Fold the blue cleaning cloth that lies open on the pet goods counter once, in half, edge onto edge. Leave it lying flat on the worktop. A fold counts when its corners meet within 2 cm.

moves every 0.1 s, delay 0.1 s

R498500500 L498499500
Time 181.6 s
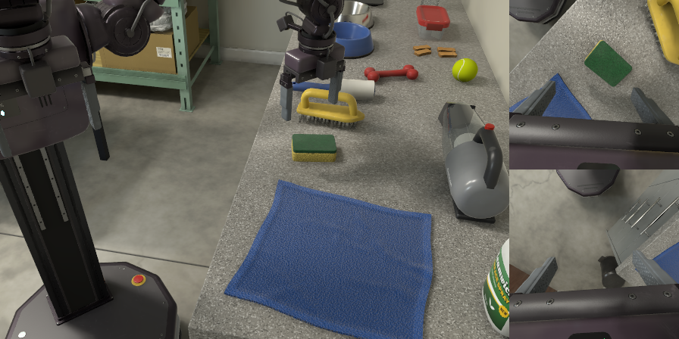C538 R435592384500600500584500555110e360525375 L534621455500600500583500555110e482536509

R498502500 L498502500
R498509501e502510500 L499509501e502510498
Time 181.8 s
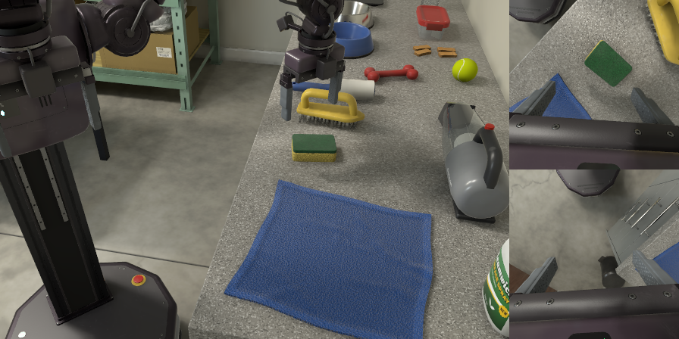C538 R435592384500600500584500555110e360525375 L534622455500600500583500555110e483536509

R499517501e502519501 L499517501e501518498
R499523500e502523500 L499522500e502523498
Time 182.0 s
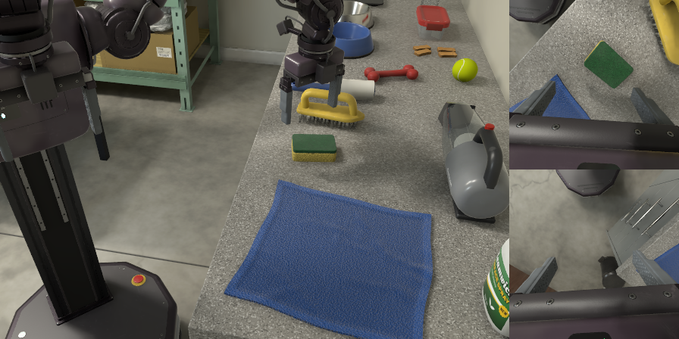C538 R435596384500600500584500555110e360529375 L534626455500600500583500555110e483540509

R498524500e502523498 L499523500e503523499
R498522500e502522498 L498522500e502522499
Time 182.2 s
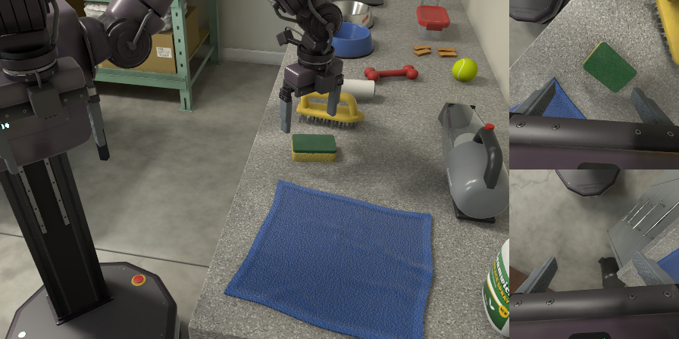C538 R435600384500600500584500555110e360532375 L534630455500600500583500555110e483543509

R498517501e501519502 L498516500e500519498
R498509501e501513505 L498508501e499513497
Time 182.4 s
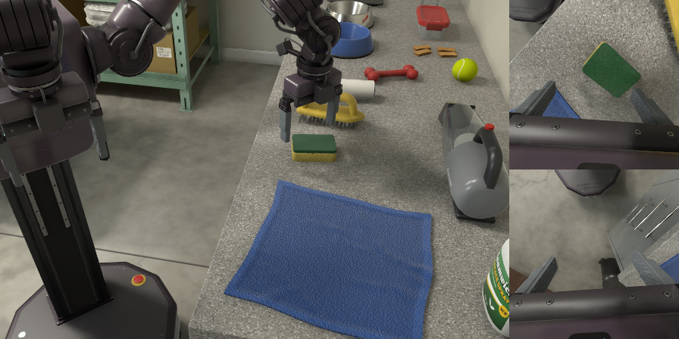C538 R435605384500600500584500555110e360537374 L534635455500600500583500555110e483548509

hold
hold
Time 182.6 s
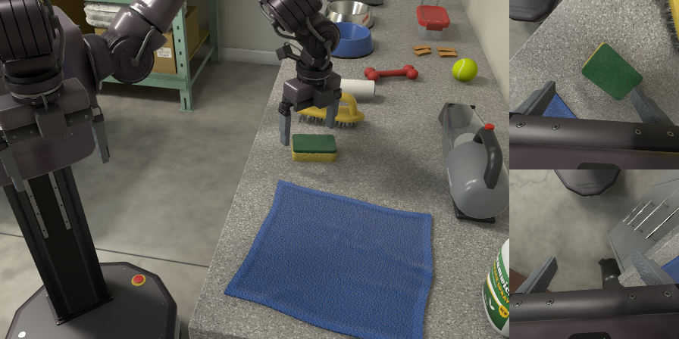C538 R435606384500600500584500555110e360540376 L534636455500600500583500555110e482551509

hold
hold
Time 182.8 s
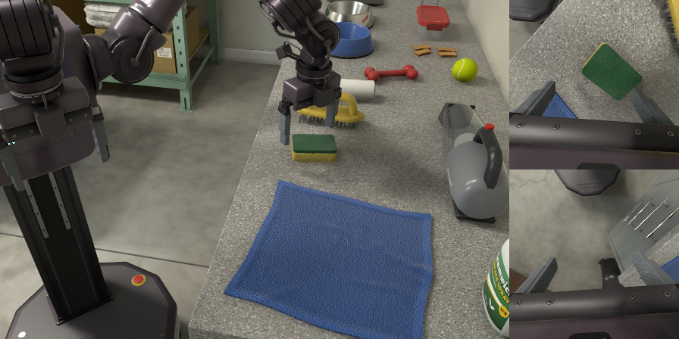C538 R435606384500600500584500555110e360540376 L534636455500600500583500555110e482551509

L501500498500499499460
L512500488498495498460
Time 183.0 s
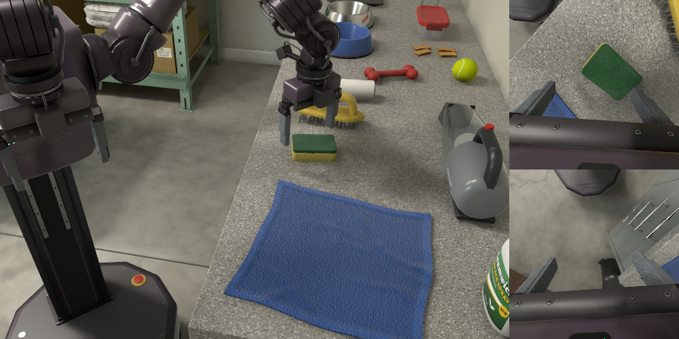C538 R435606384500600500584500555110e360540376 L534636455500600500583500555110e482551509

L525501476495490496460
L534502468494487494500
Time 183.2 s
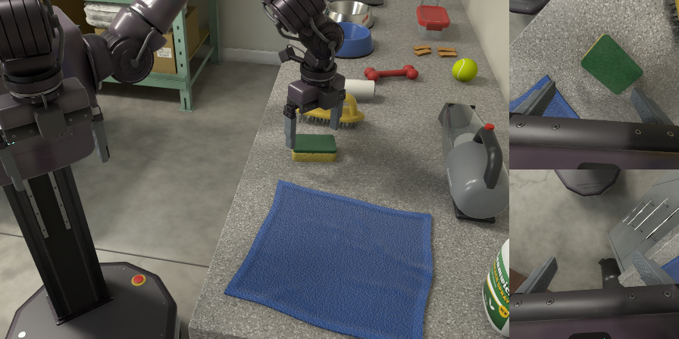C538 R435606384500600500584500555110e360540376 L540637449503600497579500562100e486552506

L538501465493486493460
L539500464492485493460
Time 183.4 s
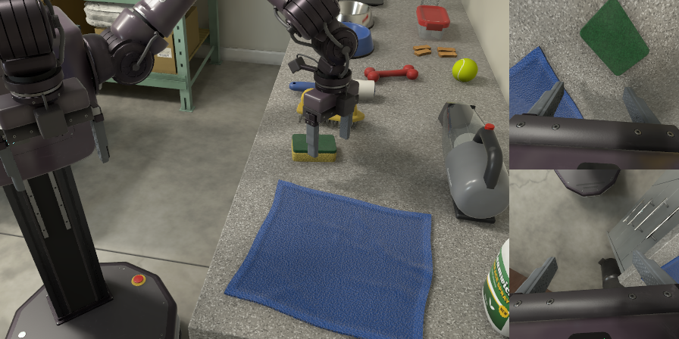C538 R435607384500600500584500555110e360540376 L546637443507600494574499568079e489553504

L539499464492485493472
L539499463492485493500
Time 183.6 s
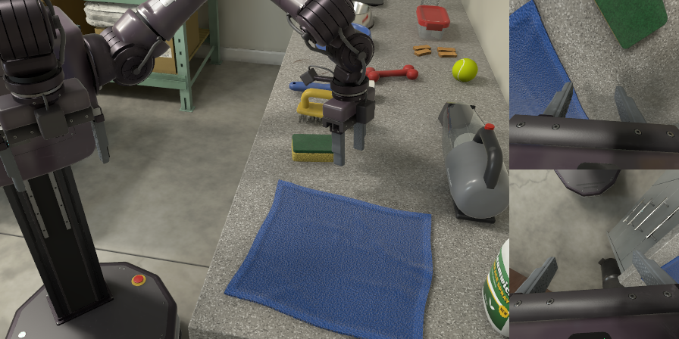C538 R436607384500600500584500555110e360540376 L555638435513599489565500576053e493556499

L539500463492485493500
L539503463493485493500
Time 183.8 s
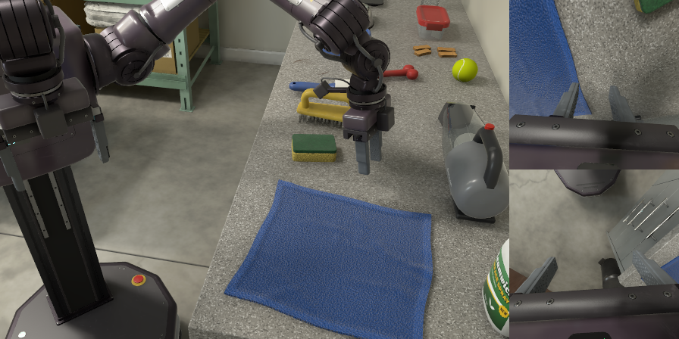C538 R435607384500600500584500555110e360540375 L564638427519597485556502583044e496557492

L537505465493486493500
L532507469493488493500
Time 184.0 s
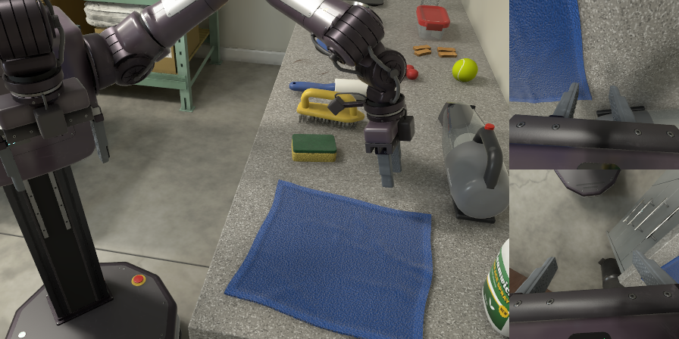C538 R435607384500600500584500555110e360540375 L573639419525595483546503589044e499560484

L524507476494490495500
L513503487497494497500
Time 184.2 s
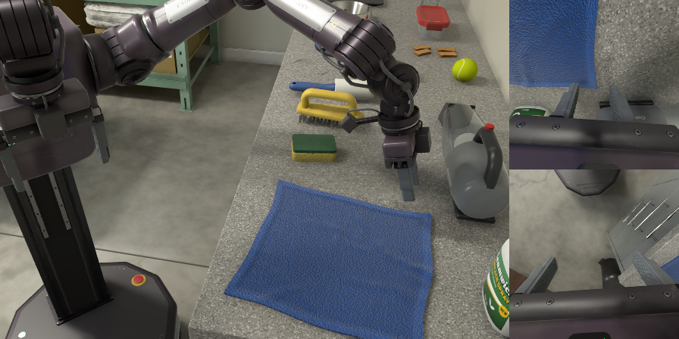C538 R435607384500600500584500555110e360540375 L580641413530593481538506592044e502563478

hold
hold
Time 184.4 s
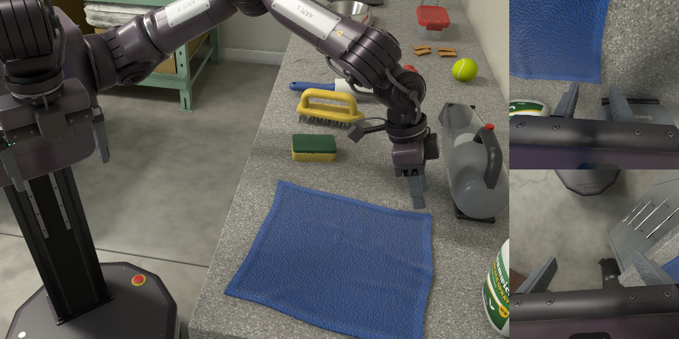C538 R436607384500600500584500555110e360540376 L583642410532593481535507593044e503565474

hold
hold
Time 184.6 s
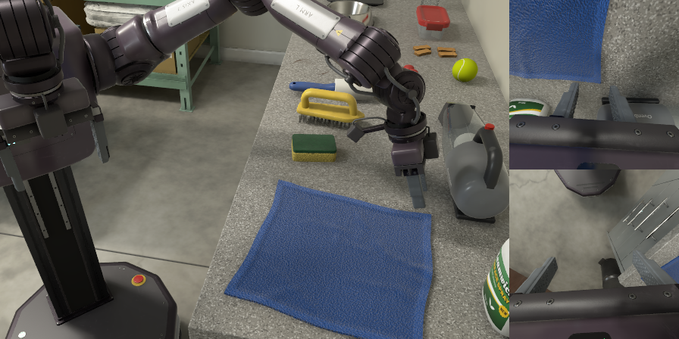C538 R435606384500600500584500555110e360540376 L582642411533593481535507593044e503564475

hold
hold
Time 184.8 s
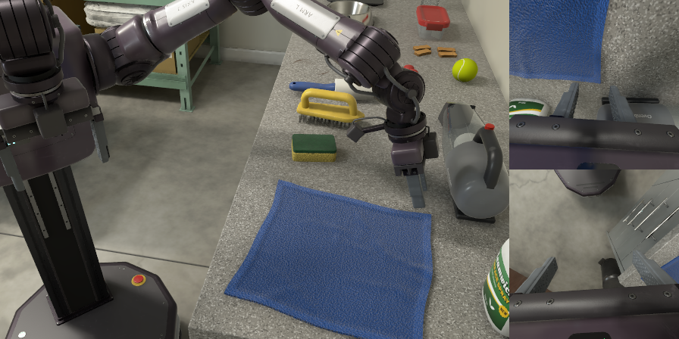C538 R435606384500600500584500555110e360540376 L582642410533593481535507593044e503564475

L497498501
hold
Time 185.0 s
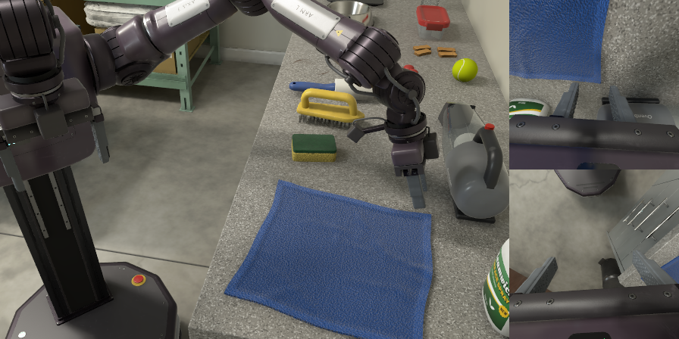C538 R435607384500600500584500555110e360540376 L582642410533593481535507593044e503564475

hold
hold
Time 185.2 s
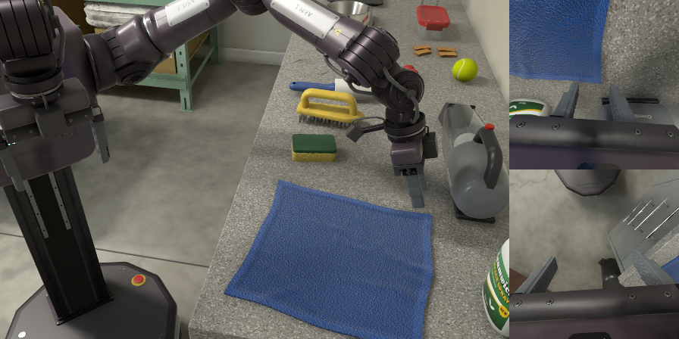C538 R435607384500600500584500555110e360540376 L582642411533593481535507593044e503564475

L487507502
L477517503e500500513
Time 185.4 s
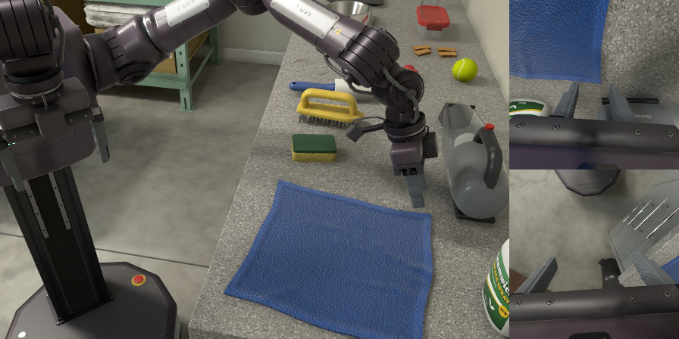C538 R435607384500600500584500555110e360540376 L580643411533593481535507593044e503564477

L482520502
L493520499
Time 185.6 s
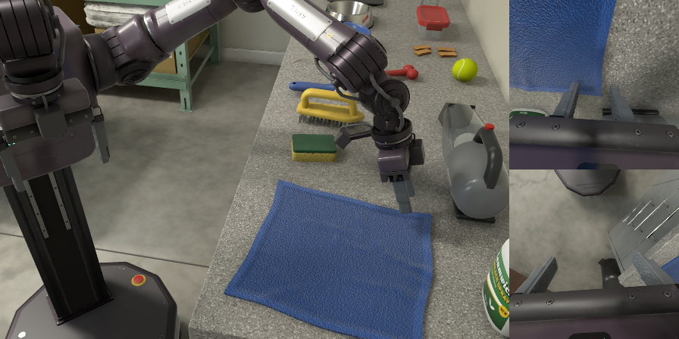C538 R435607384500600500584500555110e360540375 L576647411533593481535507593044e502564479

L500518497
L502512498
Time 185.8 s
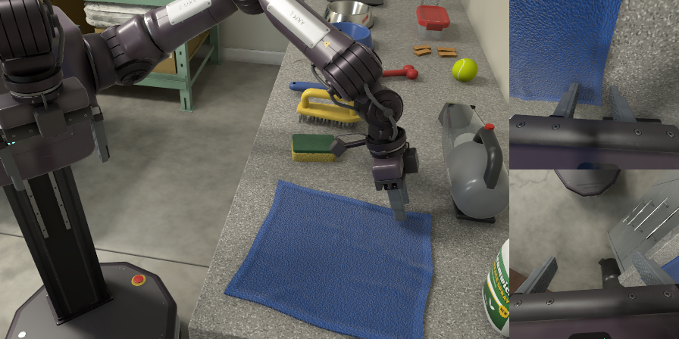C538 R435606384500600500584500555110e360540375 L576651411533593481535507593044e503565479

L500505499
hold
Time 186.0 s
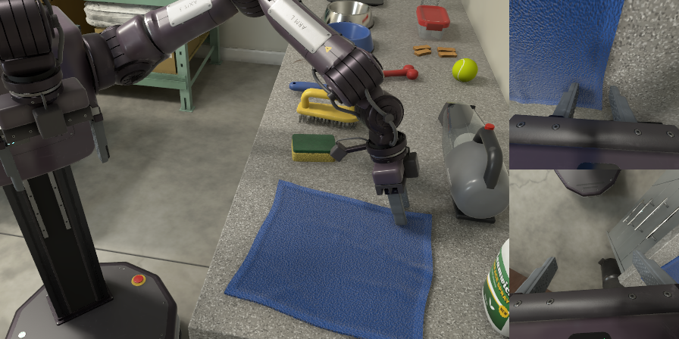C538 R435606384500600500584500555110e360540375 L576652411533592481535506593044e504566478

hold
L500505500
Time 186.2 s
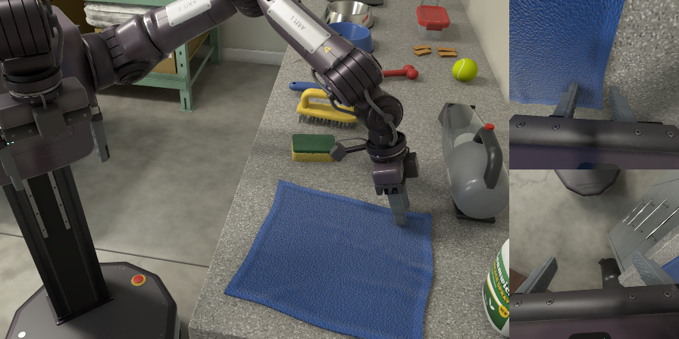C538 R435606384500600500584500555110e360540376 L576652411533592481535506593044e504567477

L500505499499500500460
L498504494499500500460
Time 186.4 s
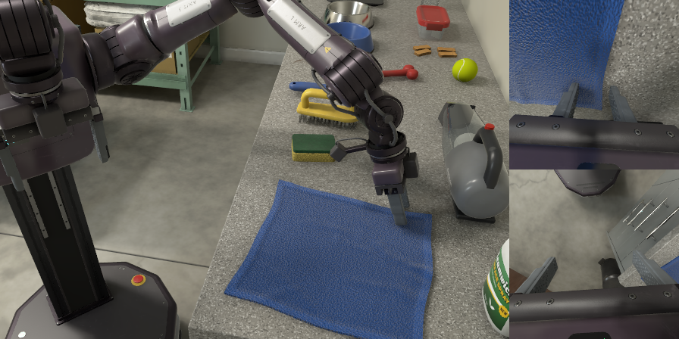C538 R435607384500600500584500555110e360540376 L576652411533593482535506593044e504567477

L496503489499501500460
L495502486
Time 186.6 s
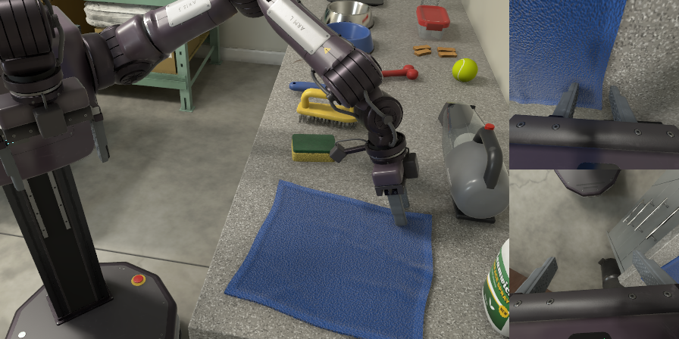C538 R435606385500600500584500555110e360540376 L576652410534592482535506594036e504567477

L496502489499501501490
L497502496500500501493
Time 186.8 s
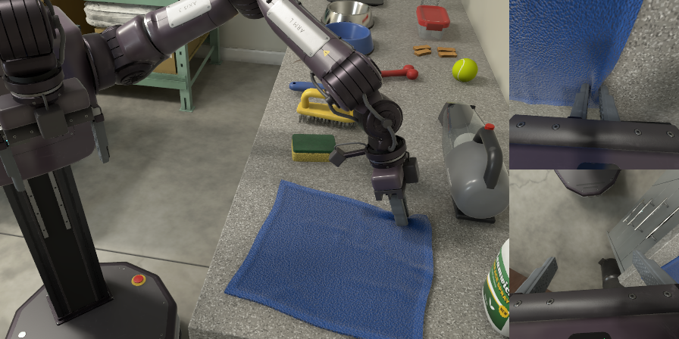C538 R435607384500600500584500555110e360540376 L575652406533592481536507593008e504566475

L498502500500500500494
L498502501500500500491
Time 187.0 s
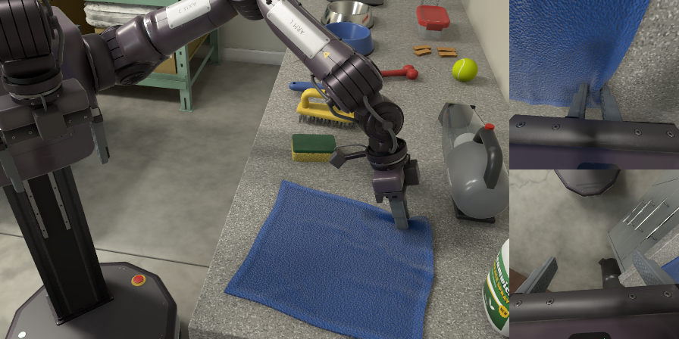C538 R435607384500600500584500555110e360540375 L575652405533592481535507593019e504566474

L498502501500500500491
L498502501500500500492
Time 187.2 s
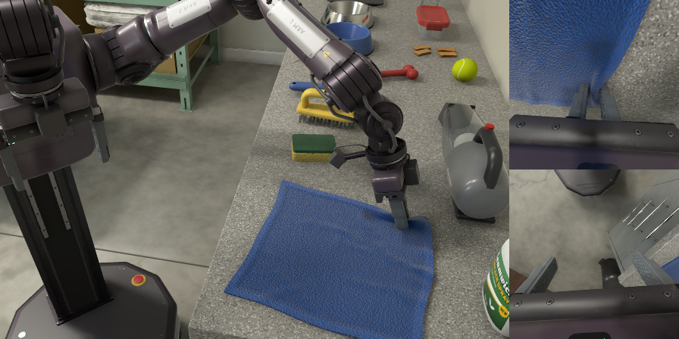C538 R435607384500600500584500555110e360540376 L575652405533592480536507593010e504566474

L499502502501500500495
L499502502501500500495
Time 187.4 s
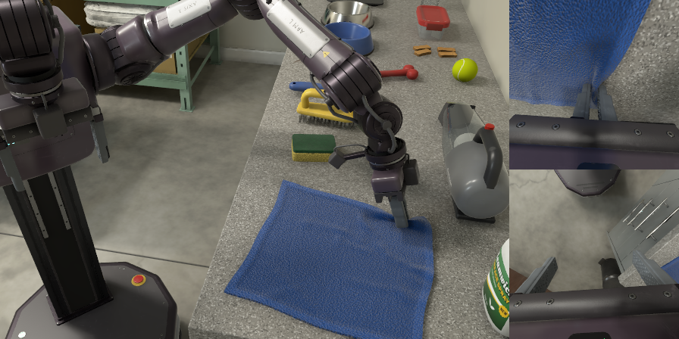C538 R435607384500600500584500555110e360540376 L575652405533592480536507593010e504566475

L498502502500500500495
hold
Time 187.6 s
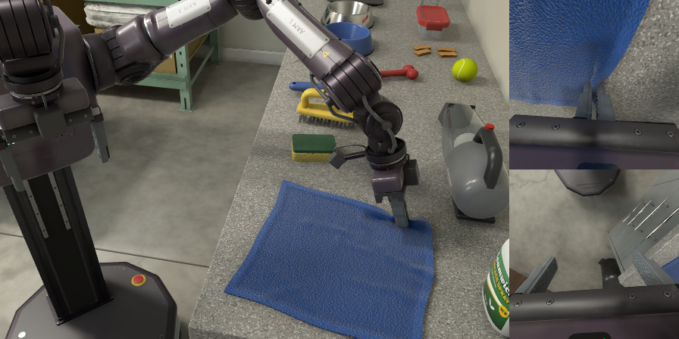C538 R435607384500600500584500555110e360540376 L575652405533592480536507593006e504566475

hold
hold
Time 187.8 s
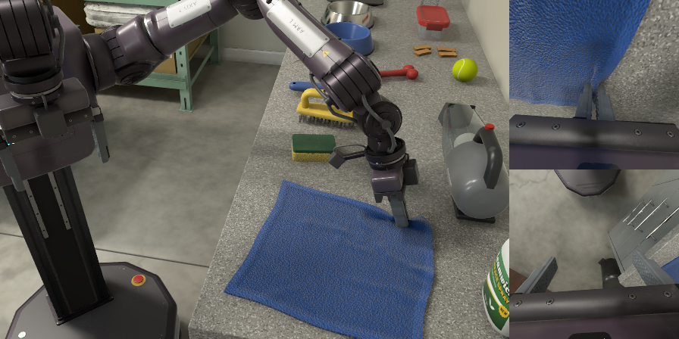C538 R435607384500600500584500555110e360540376 L575652405533592480536508593006e504566475

L499503502501500501490
hold
hold
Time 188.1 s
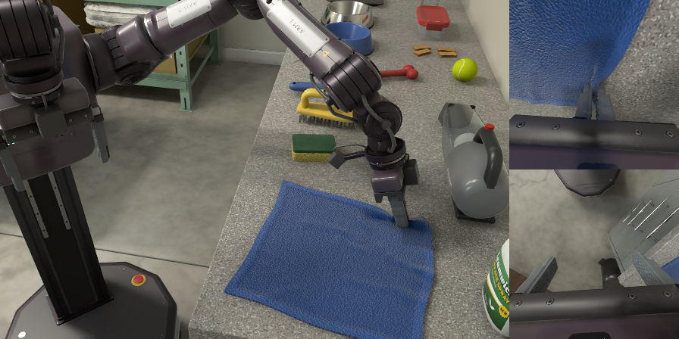C538 R435606384500600500584500555110e360540376 L575652405533592480536508593006e504567475

hold
L497490500500500500500e500501501
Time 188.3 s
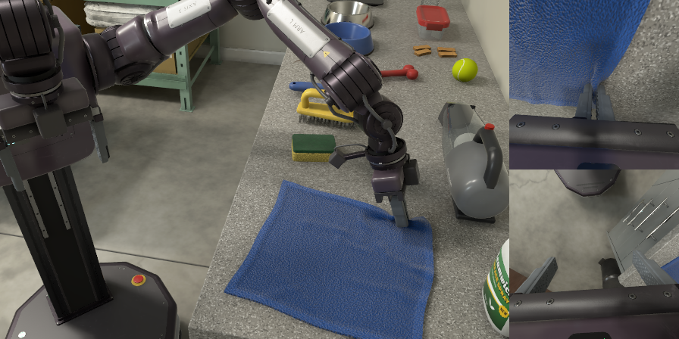C538 R435606384500600500584500555110e360540376 L575652405533592480536508593006e504567475

L494476497498499499500e499498506
L490462493496499498500
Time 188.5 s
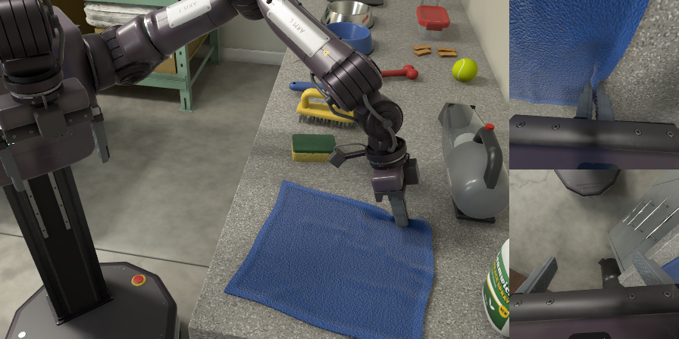C538 R436607384500600500584500555110e360540376 L574650405533592479535508593005e504566477

L484454490496499499500
L479454487496499499500
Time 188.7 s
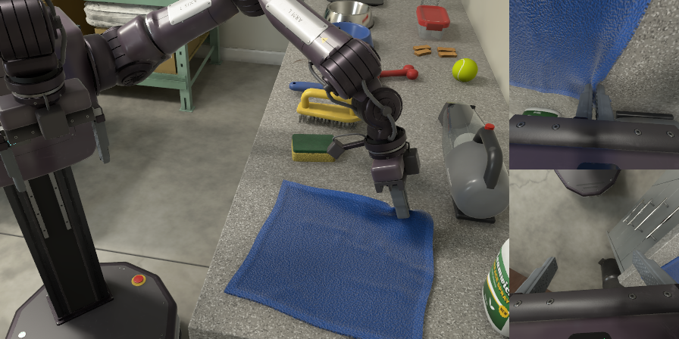C538 R436607384500600500584500555110e360540376 L573643403534591477535510593005e503565478

L477458483495500499500e494490503
L479465474495500498500e498496494
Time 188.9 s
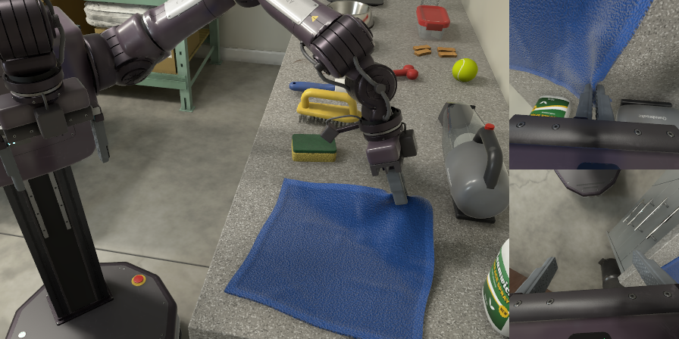C538 R435606384500600500584500555110e360540375 L567631400535590474534514593005e500560481

L482473465495499498500e502502483
L488486460496499499500e505508474
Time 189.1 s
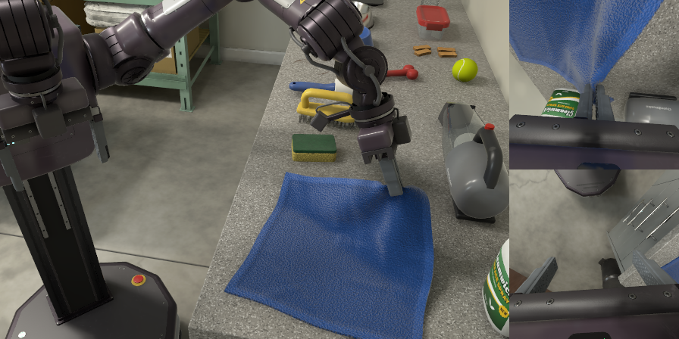C538 R435606384500600500584500555110e360540375 L564625395536589471534516592005e500560480

L494495462496499499500e505511472
L497499476e503508482
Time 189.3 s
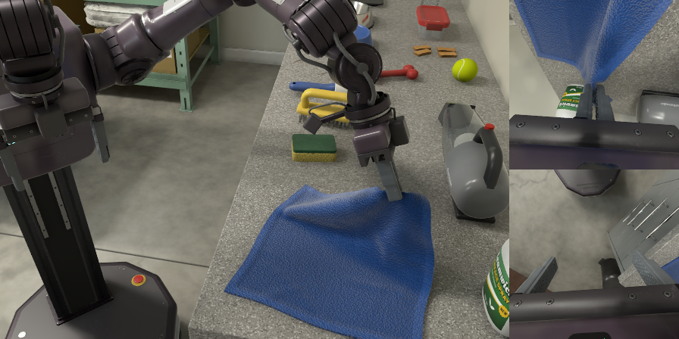C538 R435606384500600500584500555110e360540376 L561621386537587469534518592005e501561474

hold
hold
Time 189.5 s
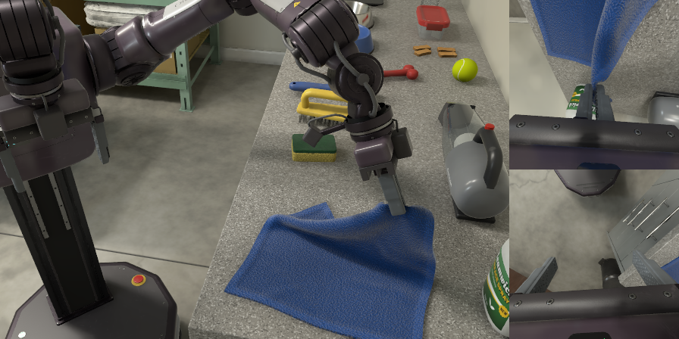C538 R435607384500600500584500555110e360540376 L561622380538587468533520592005e501563470

L498498502499500500500
hold
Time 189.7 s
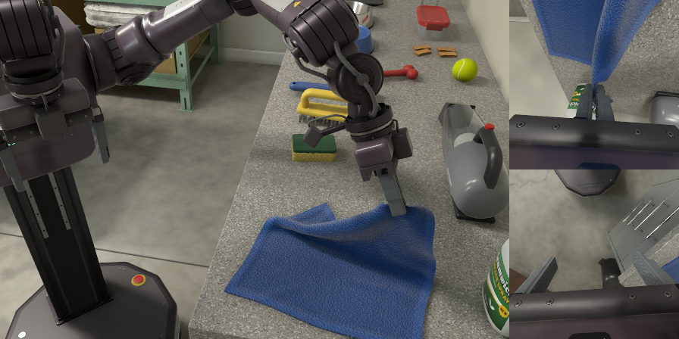C538 R435607384500600500584500555110e360540376 L561621380538586467533520592005e502563470

hold
hold
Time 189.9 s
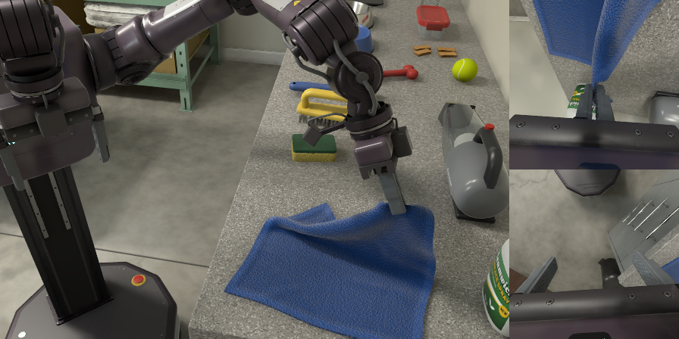C538 R435606384500600500584500555110e360540376 L561621380538586467533521592005e502563471

hold
L498504484498500499500
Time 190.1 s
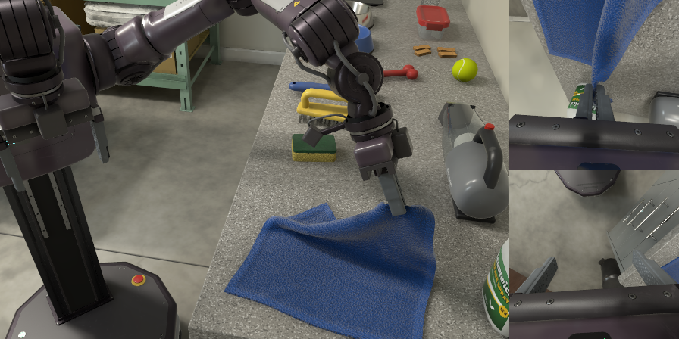C538 R435607384500600500584500555110e360540376 L561621380538586467533521592005e502563470

L497509467496500499500
L495517459495500499500
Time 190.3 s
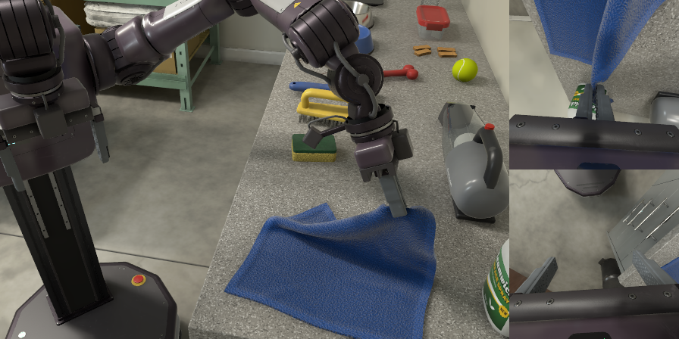C538 R435606384500600500584500555110e360540375 L561622377538586466533522592005e501563468

L493524460494500498500
L492529465494500498500
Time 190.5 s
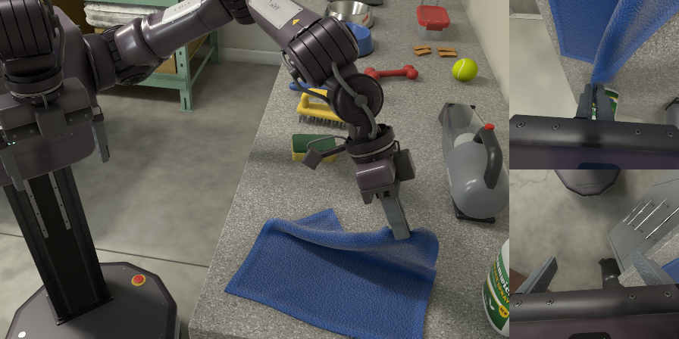C538 R435607384500600500584500555110e360540376 L560626368539585463533524591005e501565462

L493531470494500498500
L494532476494500499500
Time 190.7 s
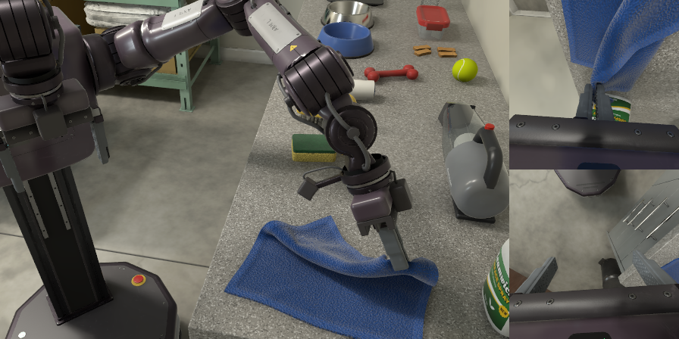C538 R435607384500600500584500555110e360540376 L559633360540582460534527590004e502568457

L494531481495501499500
L494525486496501499500
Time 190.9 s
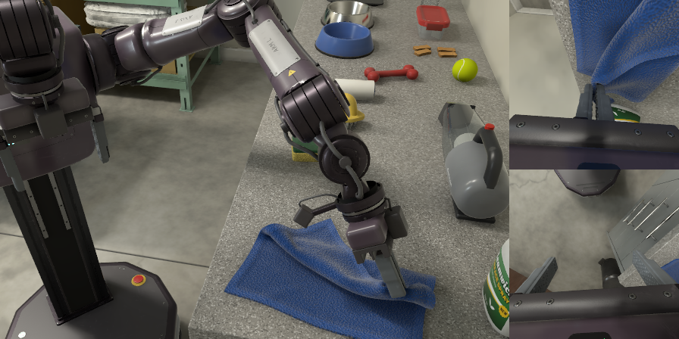C538 R435607384500600500584500555110e360540376 L558640354541580457534531589004e503572454

L495518491497500499500
L497508496498500499500
